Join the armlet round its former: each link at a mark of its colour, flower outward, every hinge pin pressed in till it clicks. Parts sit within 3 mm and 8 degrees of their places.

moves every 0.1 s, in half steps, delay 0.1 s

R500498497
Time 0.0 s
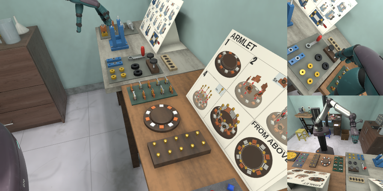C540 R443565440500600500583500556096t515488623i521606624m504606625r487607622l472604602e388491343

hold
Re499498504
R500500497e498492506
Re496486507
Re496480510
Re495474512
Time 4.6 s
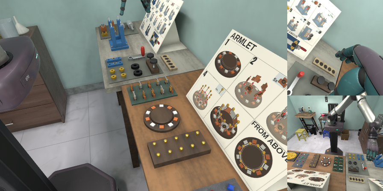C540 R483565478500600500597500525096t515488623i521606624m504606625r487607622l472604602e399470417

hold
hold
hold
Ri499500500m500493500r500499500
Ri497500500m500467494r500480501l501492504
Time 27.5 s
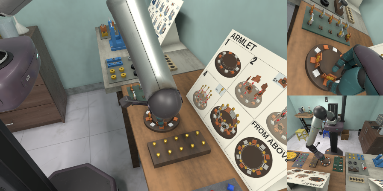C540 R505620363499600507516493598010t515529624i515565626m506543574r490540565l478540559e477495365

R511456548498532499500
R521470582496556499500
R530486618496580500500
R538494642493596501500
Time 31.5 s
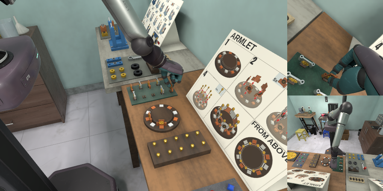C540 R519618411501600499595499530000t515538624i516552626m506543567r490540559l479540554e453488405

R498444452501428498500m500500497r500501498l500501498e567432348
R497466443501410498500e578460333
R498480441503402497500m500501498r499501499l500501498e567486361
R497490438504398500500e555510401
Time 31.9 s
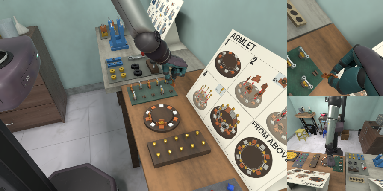C540 R519611403502600500574498567000t515538624i516552626m506544564r490541557l479541552e463480382

R495496431504388500500m500501498r500501499l500501499e548532433
R492502419502374501500
R489504409501364503500
R489502405500360504500r499501499
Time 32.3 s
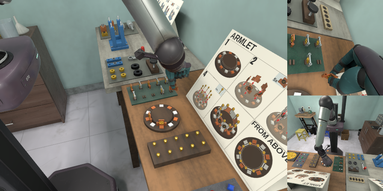C540 R519610393503600503517496599000t515538624i516552626m506545562r490542557l478542551e470486373

R489502403500358506500
R491502404500358506500
R492502408500364506500
R494506418500376506500
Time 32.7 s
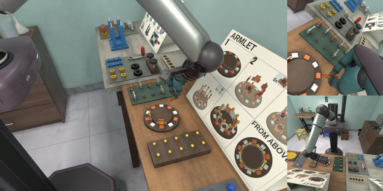C540 R518611378499600504443496582000t515538624i516552626m506545562r489542556l478542551e477498370

R496522436500402506500
R496540457500432504500
R497546475501460503500
R498542488
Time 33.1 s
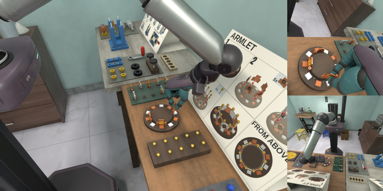C540 R517615370495600503413494549000t515538624i516552626m506545562r489542556l478542551e480509370

R498526495
R499514497498498499500
hold
R498500499
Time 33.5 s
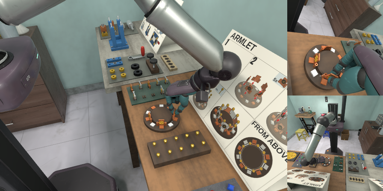C540 R517619369495600502411494546000t515538624i516552626m506545562r489542556l478542551e480512370

R498498499500500500500
hold
R496500499
R494504500501502498500
R492506499501504498500e501496492
R494508500
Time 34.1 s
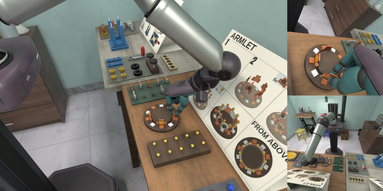C540 R517619370495600502411494546000t515538624i516552626m506545562r489542556l478542551e480512370

R496508500
R496510500
R496510500
R498508499t503512496i502489496r500501500
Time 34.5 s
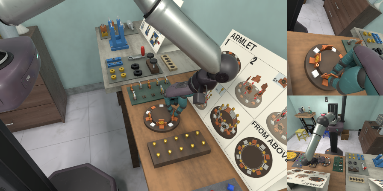C540 R516621370495600503412495547000t515538624i516552626m506545562r489542556l478542551e481513369

R498508499
R498506499
R498504499
R498502499
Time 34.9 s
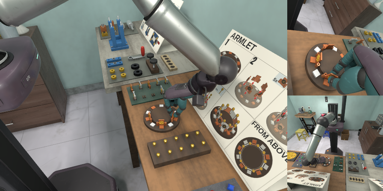C540 R516622370495600503412495547000t515538624i517552626m507545562r490543556l478542551e481514369

hold
hold
hold
Rt501506498i501494498
R498496499t501500500i500499500
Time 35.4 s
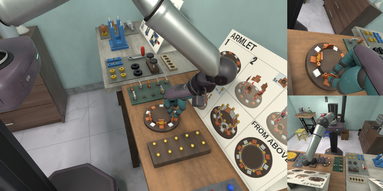C540 R516623370495600503412495547000t515538624i517552626m506545562r490543556l478542551e481514369

Rt500498500i500502500
Rt500496500i500504500
Rt500490500i499512499m500499503r500499502l500499501
Rt500490500i498514498m500499507r500498504l501497503
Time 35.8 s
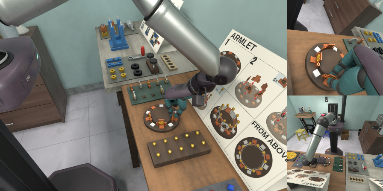C540 R516623370495600503412495547003t515532624i516556627m507544563r490543557l478541551e481514370

Rt500495500i498510498m500499509r500499503l501498505
Rt500501500i499504500m500500506r500499506l500499503
Ri500500501m500500504l500500502
Rr500499505l500500502
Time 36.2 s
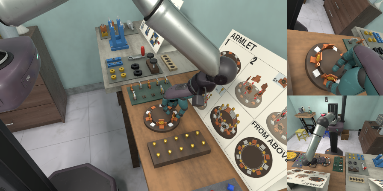C540 R516622370495600503412495547012t515528624i515566625m507543572r490541563l478539556e481513370

R499490497m500500502r500500502
R498480499r500500502l501500502
R497464503500504500500
R494452510500514500500l501500502
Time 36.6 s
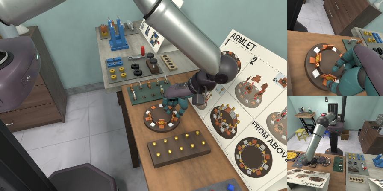C540 R516620370495600503412495548010t515529624i515565625m507543574r490540566l479539558e480511370

R486458524500536500500
R480470544498562499500l500500501
R469484565498588499500
R465492583498608499500
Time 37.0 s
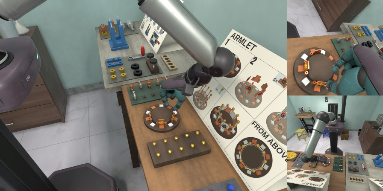C540 R514615376497600503429496570010t515529624i515565625m507543574r490540566l479539559e478502371

R459494591498622499500e465412507
R460496594498628499500
R458496595498630499500
R458498593498628499500
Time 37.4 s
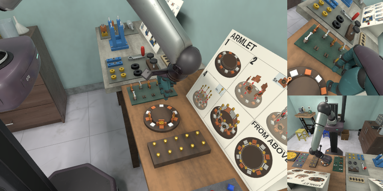C540 R508614392500600504490496599010t515529624i515565625m507543574r490540566l479539559e472488373

R460498583497616501500e460438508
R461498571497604503500e463456522
R462500562497594503500e451472569
R465502561497590503500e430486621
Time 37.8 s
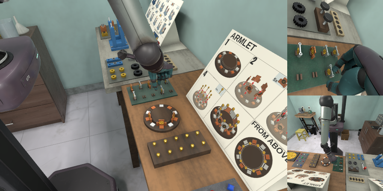C540 R503614405500600502550498587010t515529624i515565625m507543574r490540566l479539559e465480377

R468502565496592500500
R469506567496592500500
R471514566496592499500
R474518559498582499500
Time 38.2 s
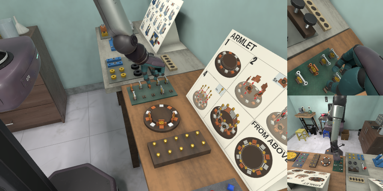C540 R498615416499600500586501551010t515529624i515565625m507543574r490540566l479539559e450480401

R481516546499560497500
R488508530501536498500
hold
hold
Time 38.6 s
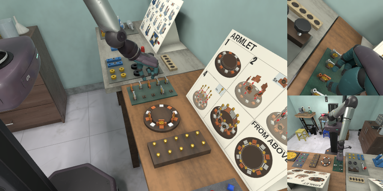C540 R495618422499600500596501526010t515529624i515565625m507543574r490540566l479539559e437484415

hold
hold
R498508499498502499500
R499518497
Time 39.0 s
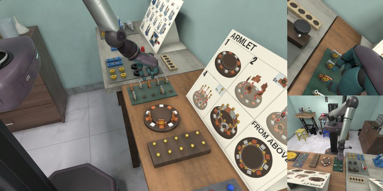C540 R495618422500600500597500525010t515529624i515565625m507543574r490540566l479539559e436485416

R499526497
R500528496
R499524497501500498500
R501518498
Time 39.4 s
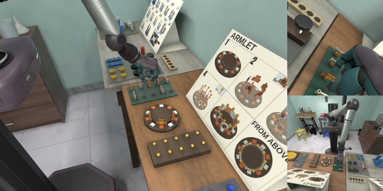C540 R496622422500600499597500525010t515529624i515565625m507543574r490540566l479539559e437489418

R499512497
R499506497t500505500i500495500
hold
Ri500494500
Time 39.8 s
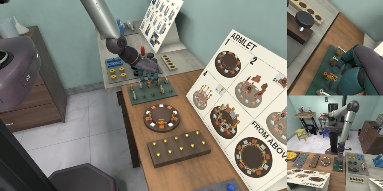C540 R496624422500600500597500525005t515532624i515561626m507543574r490540566l479539559e437491419

R499500497t500504500i501494500
Rt500504500i501494500
Rt500504500i501494500
Rt500504500i501494500
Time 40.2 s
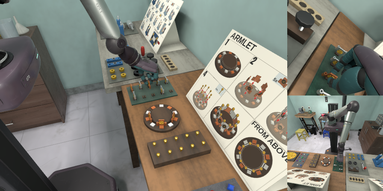C540 R496624422500600500597500525000t515537624i516555626m507543574r490540566l479539559e437491419

Rt500505500i500497500
Rt500503499i500495498r500500499
Rt501508497i501491497m500500498r500500497l500500498
R499498497t501511496i502487495m500500497l501500497
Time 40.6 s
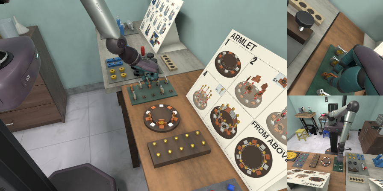C540 R496624422500600500597500525000t515538625i516553626m507543573r490540565l478539559e437491419

R499488497t501511496m500500497r500500497
R499474497500502500500t501512496i502487495m500500497r500500497l501501497
R500450496500506500500m500500497r500500497
R502428490500516500500m500500497r500500497l500501498
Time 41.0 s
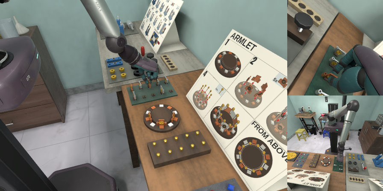C540 R496621422500600499597500524000t515538624i516553626m507543569r490540561l479540555e436488418

R509428478501542498500m500500497r500500497l500500498
R514442460499570497500
R521466448499598497500m500500497r500501497l500501498
R526480441500616496500e350630599
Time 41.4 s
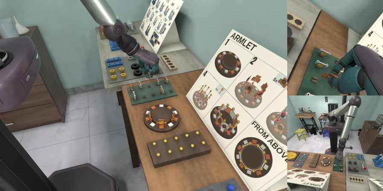C540 R498612416500600498600500492000t515538624i516553626m507544566r490540558l479540553e421487424

R530488441502628494500e372666589
R531490439500634494500t502512496m500501498r500501499l500501499e425672563
R532492435499636493500
R531494433496636494500
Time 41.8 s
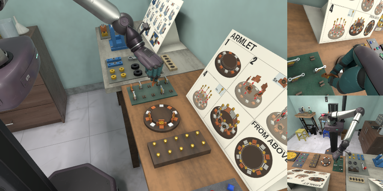C540 R503611406501600499569498428000t515538624i516553626m507544563r490542556l478542551e407512436

R530496430495636496500m500501500r499502499
R531498428494636498500
R532498427496638500500
R532498425495636502500
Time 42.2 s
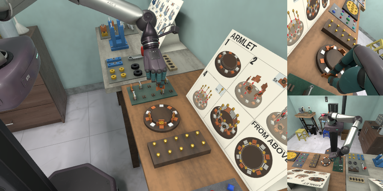C540 R508610395501600496501496400000t515538624i516553626m507545563r489543556l478542551e423524433

R531500428495628502500
R527506433497616503500
R519524447497590503500e612534426
R512540464499562502500e577542443
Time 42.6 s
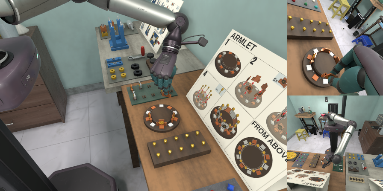C540 R513611385497600495440494420000t515538624i516553626m507545563r489543556l478542551e447528422

R504546478499534502500
R502540490
R500524494
R500512496
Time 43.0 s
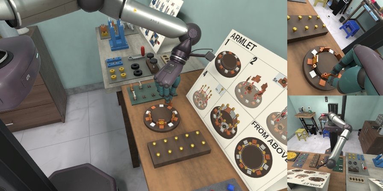C540 R513618383496600494429493430000t515538624i516553626m507545563r489543556l478542551e453534417

hold
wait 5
R500498496
hold
hold
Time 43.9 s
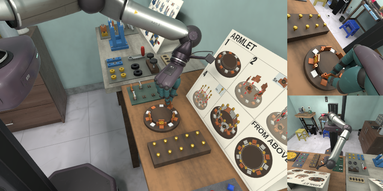C540 R513619383496600495429493430000t515538624i516553626m507545563r489543556l478542551e453534416

R497502497503496497500
R495508496506494496500
R493510495
R496512494
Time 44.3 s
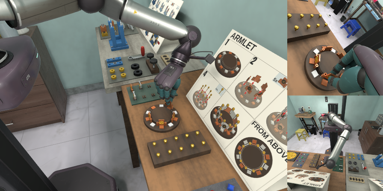C540 R513619382497600496430495429000t515538624i516553626m507545563r489543556l478542551e452534417

R498510495
R498510495
R497508497
R496508499
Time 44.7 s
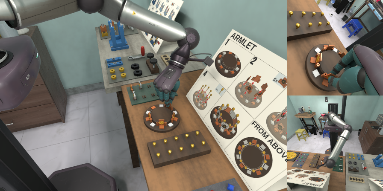C540 R513621382497600497431496428000t515538624i516553626m507545563r489543556l478542551e452534417

R498508499
R499506497
R499504497
hold
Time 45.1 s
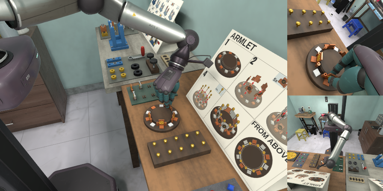C540 R513623382498600497430496428000t515538624i516553626m507545563r489543556l478542551e452535417

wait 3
Rt501506498i501494498
R499498497t500499500i500499500
Rt500498500i500502500
Rt500497500i500503500
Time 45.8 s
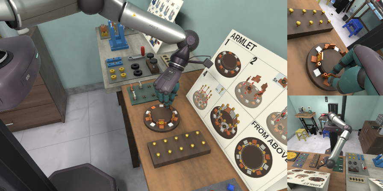C540 R513623382498600497430496428000t515537624i516554626m507545563r489543556l478542551e452535417

Ri499505500
hold
Ri499507500
Rt500501500i499504500
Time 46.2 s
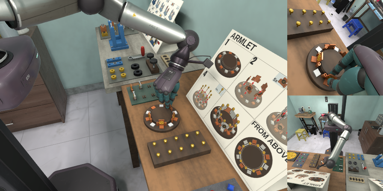C540 R513623382498600497430496428000t514534624i516554626m507545563r489543556l478542551e452535417

Ri500502499m500499504r500499502l500500502
Rm500500504r500498506l501498505
Rt500494500i499507499m500500505r500499504l501497505
Rm500500503r501497504l501498505
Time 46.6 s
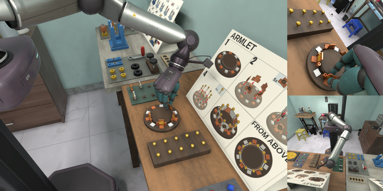C540 R513623382498600497430496428002t514535624i516558626m507545567r490542560l478540554e452535417

Rm500498505r501498504l500500503
Rl500500502
R498494499m499499504r500500502l500500502
R498484499r500500502
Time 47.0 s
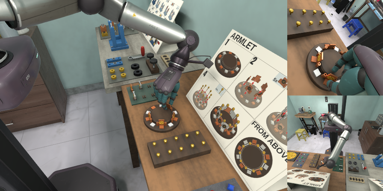C540 R513623382498600497430496428010t514529624i515564625m507543572r491539564l478539558e452535417

R496470500502496501500
R493454501502488501500r500501501
R483452510500470500500
R469464524501442498500e413474560
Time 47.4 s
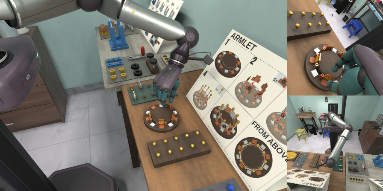C540 R512618382497600498433496426010t514529624i515564625m506543574r491540566l478539560e449531420

R454480540501414498500
R441490550501390498500
R435494556501374498500
R432496557500366500500e313464557
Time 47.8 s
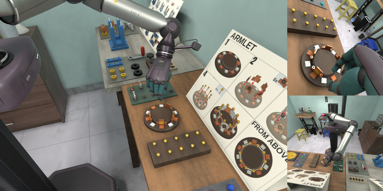C540 R506615389500600498475498403010t514529624i515564625m506543574r491540566l478539560e427526432

R429496558500362500500
R429498558500362500500
R429498560500362500500
R429498560500362500500
